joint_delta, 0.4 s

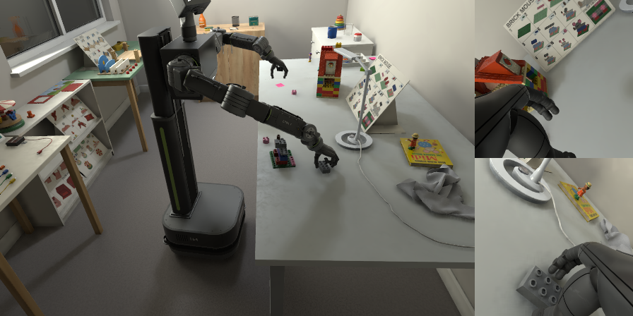R joints 85 37 -122 67 84 -21 24, 650 -241 761, 0 0 -100, 95 32 0, 48, tips 13 9 105, 20 69 105, 5 70 105, -8 34 55, -18 33 50. L joints 111 103 -117 131 55 -60 48, 402 402 907, 0 0 -100, -98 -18 0, 52, tips 13 -7 104, 20 -71 105, 6 -72 105, -8 -34 55, -18 -33 50. Torso joints 669. Base. Camera 554 -1363 1527, -20 81 -55, 98 20 -6

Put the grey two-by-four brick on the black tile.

R500500500500499500500477t500513500i500487500m500487500r500500499l500500499 L500500500500500500500501t500500500i500499500r500500500l500500500 B500500500
